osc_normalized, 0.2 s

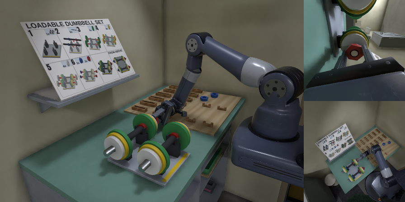R 509 88 84, 1 100 0, -32 1 95, 46. Base. Camera 28 791 517, 53 -76 -37, -83 -56 -3

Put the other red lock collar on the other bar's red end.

[-0.008, 0.001, -0.005, -0.004, 0.007, 0.012, -0.11, 0.000, 0.000, 0.000]
